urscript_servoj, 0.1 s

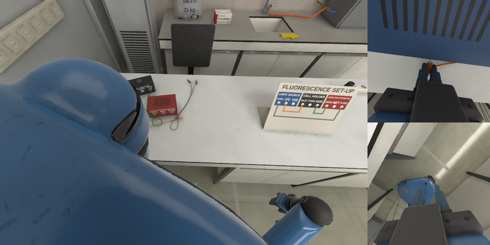R joints 7 -10 128 1 -111 -7, 373 -247 74, 11 -1 -99, 1 -100 1, 31. L joints 87 14 95 0 -110 -49, 107 653 50, 0 -1 -100, 60 -80 0, 11. Torso joints 782. Base. Head 42 58. Camera 82 48 794, 40 36 -85, 67 -74 0
servoj([0.1183, -0.1798, 2.2294, 0.0089, -1.9391, -0.1201]) # right
rq_move(172) # right
servoj([1.5111, 0.2525, 1.6550, 0.0014, -1.9113, -0.8630]) # left
rq_move(226) # left
set_torso([0.782])
set_base([0.000, 0.000, 0.0000])
set_head([0.7322, 1.0067])

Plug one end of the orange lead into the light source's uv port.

servoj([0.1190, -0.1794, 2.2283, 0.0083, -1.9387, -0.1210]) # right
servoj([1.5154, 0.2860, 1.5984, 0.0013, -1.8891, -0.8325]) # left
rq_move(255) # left
